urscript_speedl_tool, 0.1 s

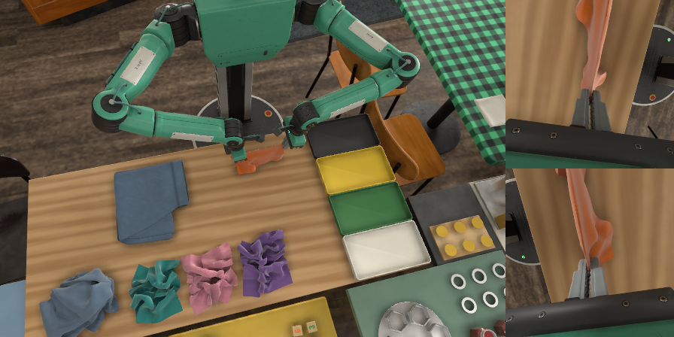R -8 1189 585, 13 99 7, 25 4 -97, 4. L 165 1169 626, -22 98 -2, -24 -4 97, 4. Base. Camera 1293, 3 91 41, 100 -3 0

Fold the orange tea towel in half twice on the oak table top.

speedl(in_tool([-0.004, -0.098, -0.012, 0.17, 0.02, 0.01]), a=5) # right
rq_move(246) # right
speedl(in_tool([-0.001, 0.095, -0.005, -0.15, 0.05, -0.02]), a=5) # left
rq_move(246) # left
set_base([0.000, 0.000, 0.00])
